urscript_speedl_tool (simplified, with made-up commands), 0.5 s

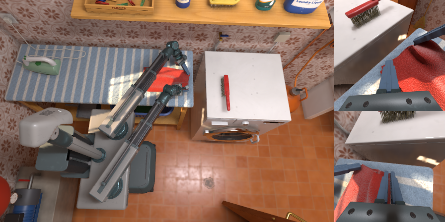R 177 1364 635, 55 74 38, 12 37 -92, 6. L 189 1360 765, 51 72 -46, -67 0 -74, 0. Camera 1400, 2 95 33, 100 -2 0

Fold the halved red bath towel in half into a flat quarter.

right: speedl(in_tool([0.001, 0.004, -0.002, 0.00, 0.00, 0.00]), a=5)
right: rq_move(238)
left: speedl(in_tool([-0.009, 0.000, 0.010, 0.00, -0.08, 0.00]), a=5)
left: rq_move(255)
